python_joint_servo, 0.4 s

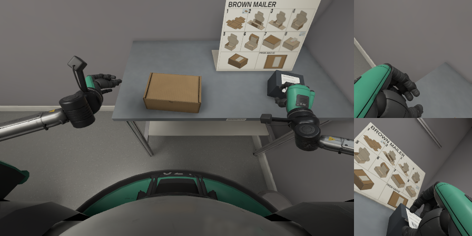R joints 62 94 -106 129 -42 -64 126, 430 -400 114, 67 -22 -71, 68 -21 70, 15, tips 15 26 125, 15 68 126, 6 43 74, -10 40 66, -21 39 60. L joints 33 77 -61 138 -5 -69 165, 460 231 155, 73 -46 -51, -49 -87 8, 14, tips 15 -32 124, 21 -61 125, 4 -61 125, -12 -61 122, -28 -64 109. Torso joints 325. Base. Head 0 57. Camera 91 0 514, 50 0 -87, 0 -100 0
right.servo_j([1.074, 1.637, -1.846, 2.251, -0.730, -1.114, 2.193])
right.gripper.move(0.015)
right.move_thumb(0.015, 0.026, 0.125)
right.move_index(0.015, 0.068, 0.126)
right.move_middle(0.006, 0.043, 0.074)
right.move_ring(-0.010, 0.040, 0.066)
right.move_little(-0.021, 0.039, 0.060)
left.servo_j([0.568, 1.341, -1.056, 2.417, -0.087, -1.198, 2.880])
left.gripper.move(0.014)
left.move_thumb(0.015, -0.032, 0.124)
left.move_index(0.021, -0.061, 0.125)
left.move_middle(0.004, -0.061, 0.125)
left.move_ring(-0.012, -0.061, 0.122)
left.move_little(-0.028, -0.064, 0.109)
torso.move(0.325)
base.move(0.000, 0.000, 0.000)
head.move(0.001, 0.999)

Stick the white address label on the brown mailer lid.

right.servo_j([1.002, 1.612, -1.885, 2.006, -0.958, -1.161, 2.496])
right.move_middle(0.006, 0.044, 0.074)
right.move_ring(-0.009, 0.040, 0.066)
left.move_index(0.021, -0.062, 0.125)
